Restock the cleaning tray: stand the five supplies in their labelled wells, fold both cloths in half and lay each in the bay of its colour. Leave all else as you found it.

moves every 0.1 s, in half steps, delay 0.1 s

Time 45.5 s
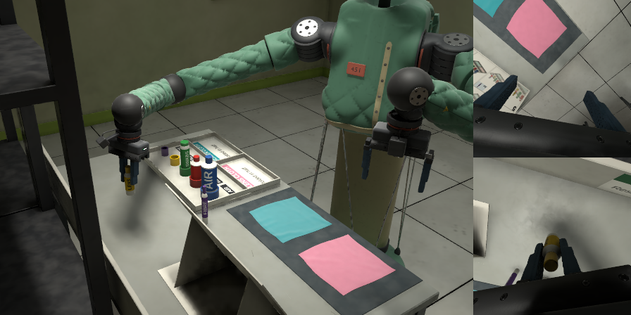C528 R423673543492599490411498546025e438647673 L585634472499600500589501455110e699628497

R508490616499464499500
R509490618501464499500
R510494619501464499500
R513500619500464497500
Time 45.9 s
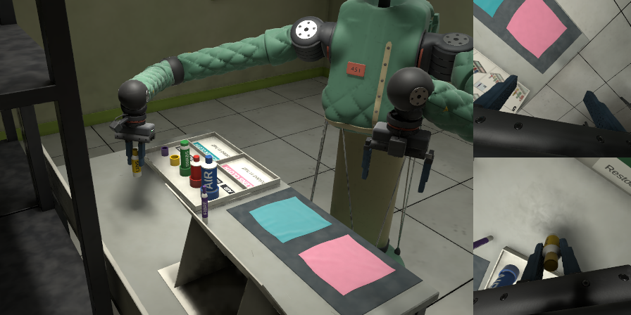C528 R423671568495599488402498521025e436637700 L585634472499600500589501455110e699628497

R515500618500464497500
R515498615500464500500
R518504612500464500500
R522512614500464500500
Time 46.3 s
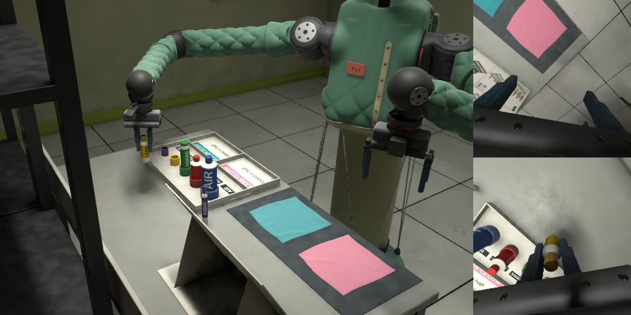C528 R426672593499599487400498495025e438616725 L585634472499600500589501455110e699628497

R525518614500464497500
R529524610500464497500
R532530604500464500500
R535536602500464500500
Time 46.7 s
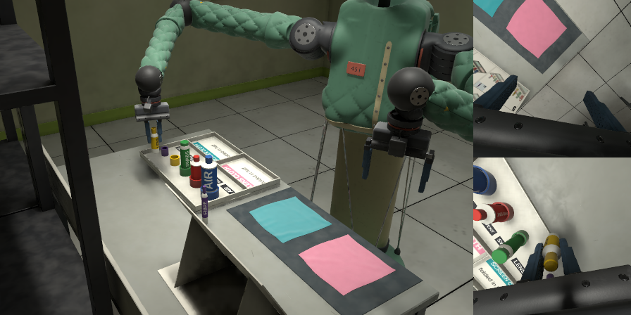C528 R430676616503599488405499469025e446587743 L585634472499600500589501455110e699628497

R538546593501468499500
R538550582500474500500
R536544559500484500500
R530530538
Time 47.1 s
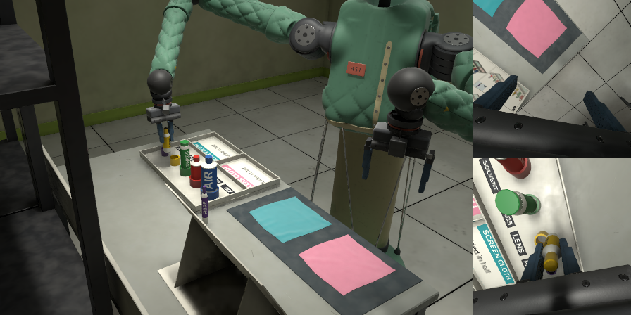C528 R437686636505599489415498448025e453569749 L585634472499600500589501455110e699629497

R516514518
hold
R504496502
hold
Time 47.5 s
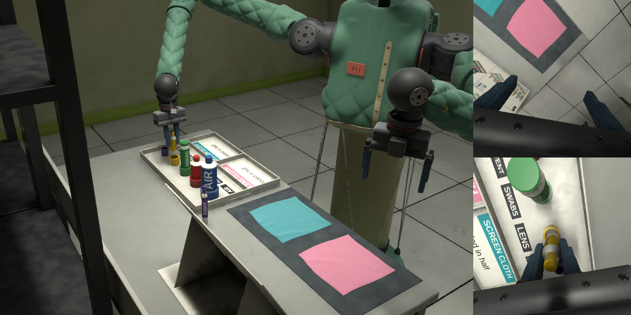C528 R441691641506599489416499445025e454567750 L585634472499600500589501455110e699629497

hold
hold
R500496500
hold
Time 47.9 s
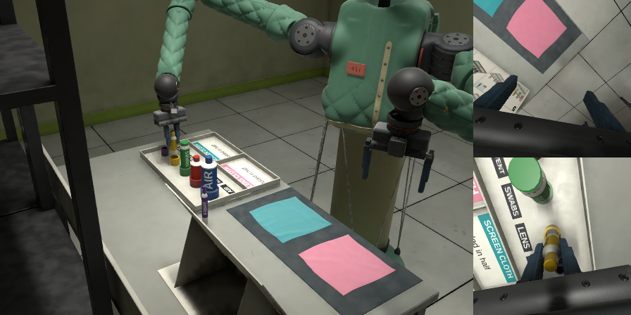C528 R441691641506599489416499446025e454567750 L585634472499600500589501455110e699629497

R501496499
hold
hold
hold
R506504500
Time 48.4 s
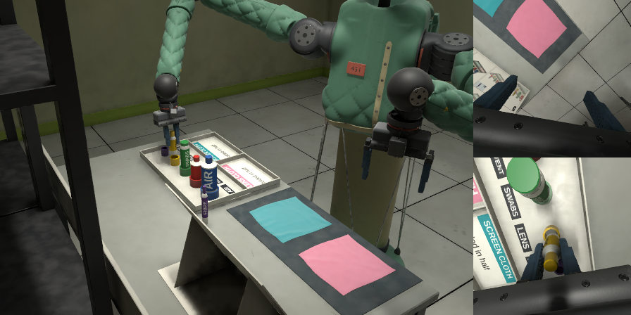C528 R441691641506599489416499446025e454567750 L585634472499600500589501455110e699629497

R508512500
R508518500
R507522499
R507524499
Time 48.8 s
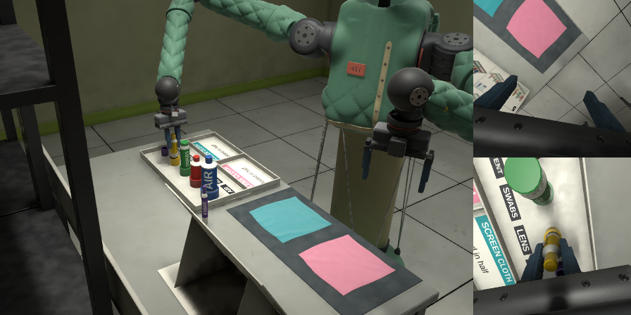C528 R442694641506599489416499446025e453569749 L585634472499600500589501455110e699629497

R506526500
R504526502
R504524502
R504512502
